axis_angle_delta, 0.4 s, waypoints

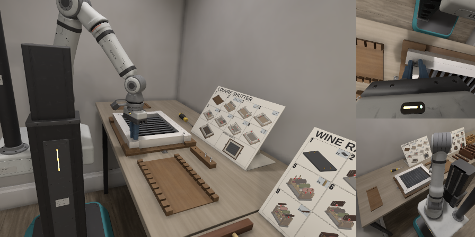R -176 -290 69, 0 0 -100, 95 30 0, 15. Base. Camera -984 -59 445, 83 -45 -32, -45 -89 9

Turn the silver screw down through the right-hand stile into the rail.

position: 0.0 0.0 0.0; rotation: 0.00 0.00 1.00 51.9
base: 0.0 0.0 0.0
